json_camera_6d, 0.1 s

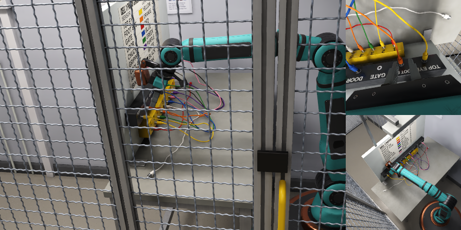R -74 -51 1613, -32 80 51, -17 48 -86, 27. Camera 901, -9 -88 -47
{"arm": {"position": [-0.074, -0.051, 1.613], "rotation": [0.933, 0.360, 0.015, -0.172, 0.479, -0.861], "gripper": 0.027}}

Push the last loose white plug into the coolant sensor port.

{"arm": {"position": [-0.058, -0.043, 1.577], "rotation": [0.944, 0.292, 0.155, -0.002, 0.473, -0.881], "gripper": 0.027}}
